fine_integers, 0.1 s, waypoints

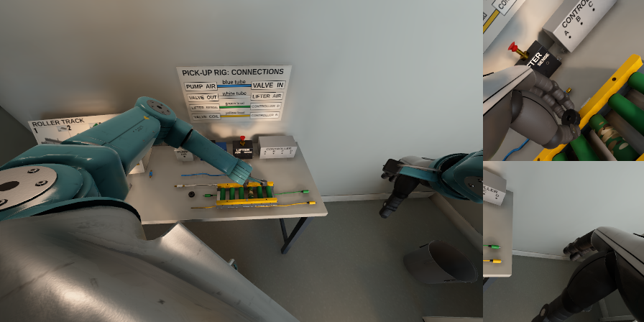R 458 -114 347, 0 0 -100, 100 0 0, 96, tips 15 -12 123, 21 106 124, 4 106 125. L 465 278 71, 0 0 -100, -87 -49 0, 20, tips 15 -28 124, 24 -63 125, 6 -63 125. Base. Head 35 47. Camera 102 46 668, 56 39 -73, 57 -82 0
45842,-11449,34695,22208,22216,-8,9600,1503,-1202,12307,2122,10562,12425,404,10632,12533,46480,27821,7111,27100,-15831,-5,1988,1490,-2823,12377,2373,-6342,12525,577,-6280,12499,0,0,0,6126,8212

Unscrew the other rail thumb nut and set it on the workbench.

45814,-11508,34698,22211,22218,-11,9600,1500,-1198,12309,2123,10560,12426,403,10630,12534,46639,27813,7100,30957,-5684,6,600,1717,-4652,11802,2293,-5532,12309,557,-5553,12209,17,-14,0,6091,8212
